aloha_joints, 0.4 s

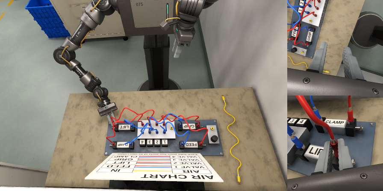R joints 50 50 -101 95 25 -19 -112, 605 -252 91, 82 41 -40, 45 -89 0, 12. L joints 144 25 -111 122 -53 34 -69, 422 108 495, 11 -20 -97, -99 -12 -9, 30. Torso joints 887. Base. Camera 948 51 1048, -49 -12 -87, -5 99 -11
[2.505, 0.439, -1.939, 2.126, -0.930, 0.588, -1.207, 0.27, 0.877, 0.873, -1.766, 1.661, 0.428, -0.340, -1.963, 0.11, 0.887, 0.000, 0.000, 0.000]

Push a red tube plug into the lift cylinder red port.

[2.502, 0.437, -1.942, 2.120, -0.930, 0.589, -1.213, 0.27, 0.852, 0.848, -1.767, 1.612, 0.445, -0.319, -1.964, 0.00, 0.887, 0.000, 0.000, 0.000]
